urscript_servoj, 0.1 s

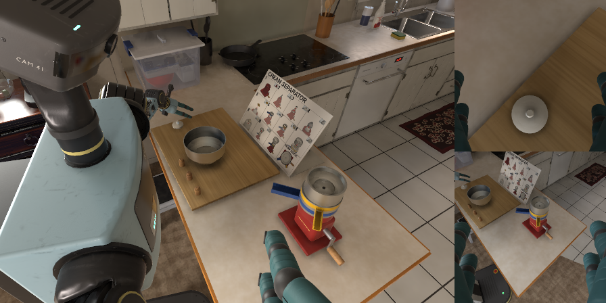R joints 25 86 39 107 -40 96 -107, 308 -296 661, 40 75 -53, 89 -45 4, 112, tips 19 -66 131, 19 66 131, -19 66 131, -19 -66 131. L joints -23 23 66 81 35 -49 83, 191 774 97, 36 58 -73, 85 -53 0, 112, tips 18 71 128, 19 -71 129, -19 -73 128, -19 74 128. Torso joints 899. Base. Camera 198 -347 864, 15 71 -69, 98 -21 0
servoj([0.4412, 1.4967, 0.6800, 1.8729, -0.6900, 1.6836, -1.8633]) # right
rq_move(0) # right
set_thumb([0.019, -0.066, 0.131]) # right
set_index([0.019, 0.066, 0.131]) # right
set_middle([-0.019, 0.066, 0.131]) # right
set_ring([-0.019, -0.066, 0.131]) # right
servoj([-0.4022, 0.4060, 1.1530, 1.4136, 0.6080, -0.8614, 1.4553]) # left
rq_move(0) # left
set_thumb([0.018, 0.071, 0.128]) # left
set_index([0.019, -0.071, 0.129]) # left
set_middle([-0.019, -0.073, 0.128]) # left
set_ring([-0.019, 0.074, 0.128]) # left
set_torso([0.899])
set_base([0.000, 0.000, 0.0000])

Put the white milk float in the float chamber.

servoj([-0.3994, 0.4052, 1.1500, 1.4034, 0.6091, -0.8518, 1.4503]) # left
set_thumb([0.018, 0.069, 0.130]) # left
set_index([0.019, -0.068, 0.130]) # left
set_middle([-0.019, -0.068, 0.129]) # left
set_ring([-0.019, 0.068, 0.129]) # left
set_base([0.000, 0.000, -0.0003])
